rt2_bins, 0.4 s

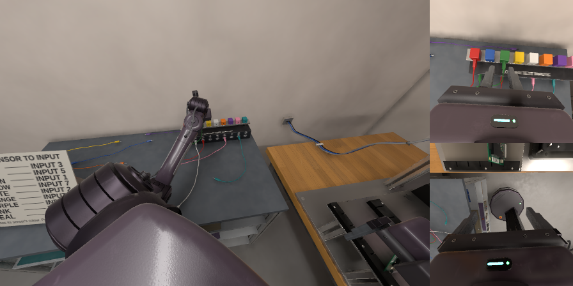R 325 -157 1118, 0 0 -100, -56 -83 0, 110. L 524 537 999, 39 47 -79, 77 -63 0, 30. Base. Head 42 45. Camera 115 55 1463, 52 47 -71, 67 -74 0

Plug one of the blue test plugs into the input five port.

0 130 126 127 128 128 128 0 130 127 128 129 127 128 186 121 133 128 128 128
